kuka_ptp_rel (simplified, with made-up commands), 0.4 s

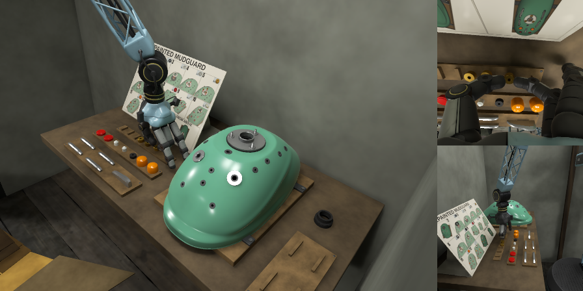R joints -40 79 -29 94 75 29 51, 663 190 28, 0 0 -100, 0 -100 0, 14, tips 0 -21 158, 30 108 169, 0 16 160, -30 108 169. Torso joints 763. Base. Camera 148 -490 626, 64 52 -57, 66 -74 7

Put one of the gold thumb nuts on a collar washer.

PTP_REL {A1 -0.13, A2 -0.52, A3 -0.14, A4 0.41, A5 -0.29, A6 0.13, A7 0.16}
GRIP(0.0)
SET_thumb({thumb_x 0.0, thumb_y 1.1, thumb_z -1.0})
SET_index({index_x 0.0, index_y -5.0, index_z 2.5})
SET_middle({middle_x 0.0, middle_y -2.0, middle_z -1.0})
SET_ring({ring_x 0.0, ring_y -8.0, ring_z 4.3})
